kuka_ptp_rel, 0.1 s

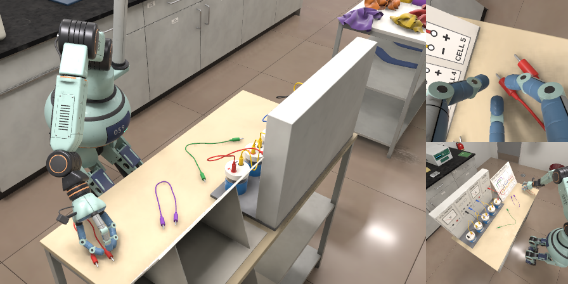R joints 58 46 91 104 34 55, 431 -545 34, 70 -28 -65, -61 24 -76, 24, tips 0 -20 147, 17 10 146, -17 10 147. Torso joints 205. Base. Camera 1028 -1092 984, -37 70 -61, 88 48 2

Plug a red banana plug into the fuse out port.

PTP_REL {A1 -0.02, A2 0.27, A3 0.02, A4 0.42, A5 0.06, A6 -0.49}
